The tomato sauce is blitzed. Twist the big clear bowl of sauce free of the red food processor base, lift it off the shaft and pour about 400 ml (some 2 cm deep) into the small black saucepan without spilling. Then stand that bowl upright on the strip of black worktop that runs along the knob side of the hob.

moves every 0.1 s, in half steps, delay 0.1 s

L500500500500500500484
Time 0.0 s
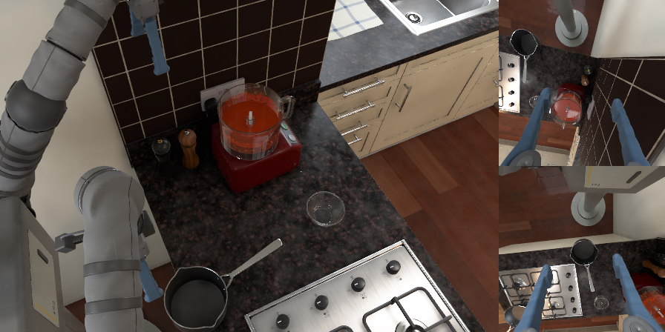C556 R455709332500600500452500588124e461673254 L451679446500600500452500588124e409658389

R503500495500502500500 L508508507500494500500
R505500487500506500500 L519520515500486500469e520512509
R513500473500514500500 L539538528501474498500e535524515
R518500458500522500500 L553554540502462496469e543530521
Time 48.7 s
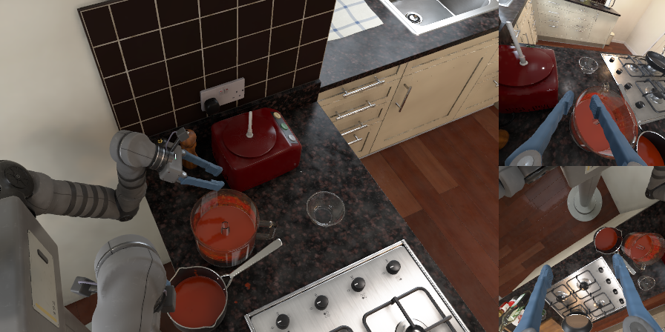C556 R466709305500600500497500600124e454679230 L489761415584554504511489401035e415806415

L504482502
L502492501503500495500
hold
hold
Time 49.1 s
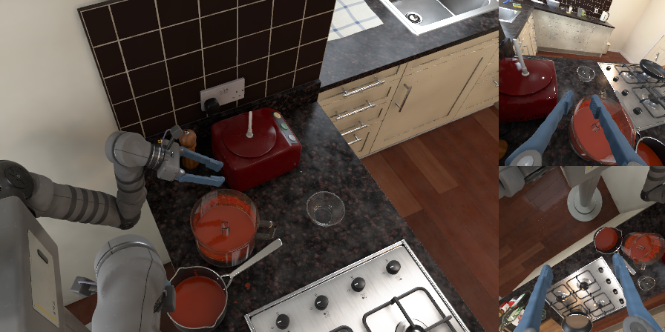C556 R466709305500600500497500600124e454679230 L489757416587549505511490401035e415807412

hold
hold
hold
hold
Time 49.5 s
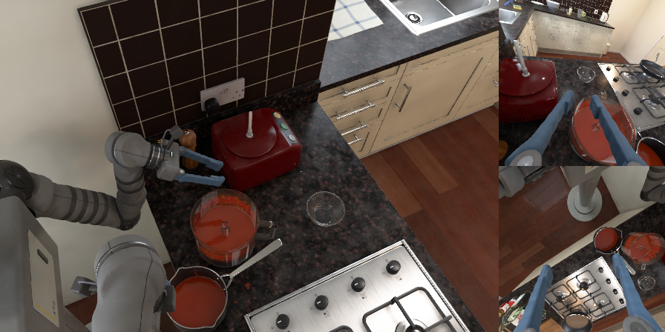C556 R466709305500600500497500600124e454679230 L489757416587549505511491401035e415807411

hold
hold
hold
hold
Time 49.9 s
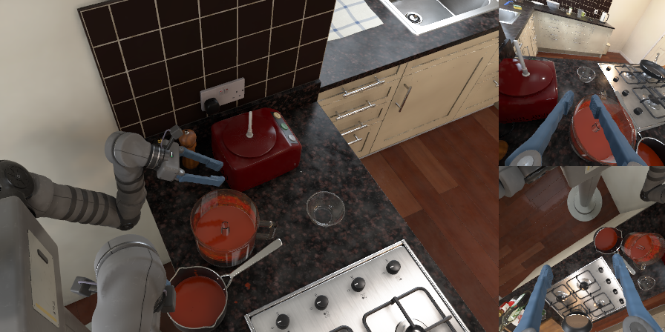C556 R466709305500600500497500600124e454679230 L489757416587549505511491401035e415807411

hold
hold
hold
hold
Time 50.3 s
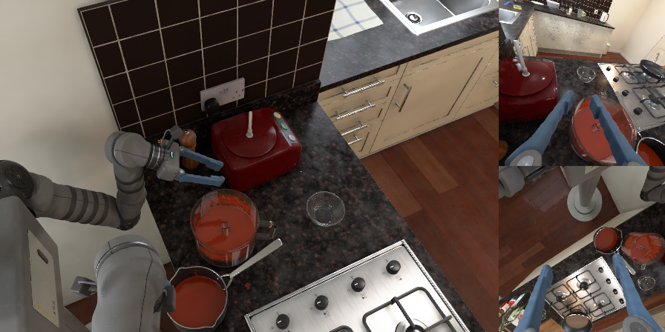C556 R466709305500600500497500600124e454679230 L489757416587549505511491401035e415807411

hold
hold
hold
hold
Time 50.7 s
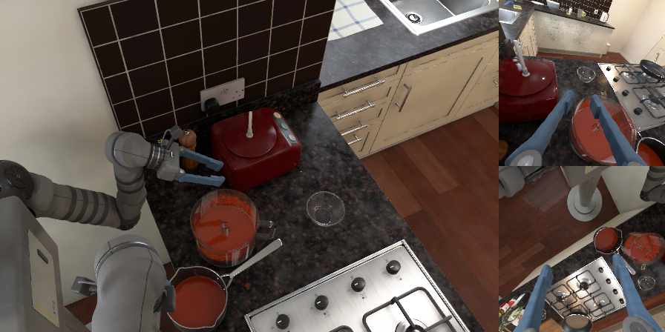C556 R466709305500600500497500600124e454679230 L489757416587549505511491401035e415807411

hold
hold
hold
hold
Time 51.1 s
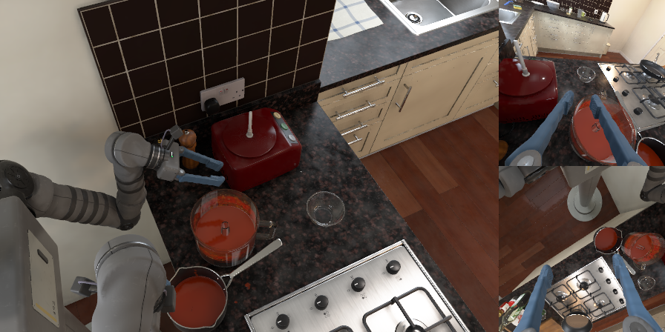C556 R466709305500600500497500600124e454679230 L489757416587549505511491401035e415807411

done
